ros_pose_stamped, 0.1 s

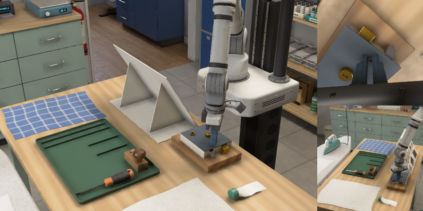R 384 296 79, 1 1 -100, 72 69 1, 8. Base. Camera 1240 1314 933, -46 -75 -47, -84 54 -2
pose: {position: {x: 0.3839, y: 0.2959, z: 0.0788}, orientation: {x: 0.394, y: 0.919, z: 0.004, w: 0.003}}
gripper: {position: 0.0079}
base: {forward: 0.0000, left: 0.0000, turn_left: 0.000}

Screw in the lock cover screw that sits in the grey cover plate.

pose: {position: {x: 0.3836, y: 0.2969, z: 0.0796}, orientation: {x: 0.615, y: 0.789, z: 0.006, w: 0.000}}
gripper: {position: 0.0000}
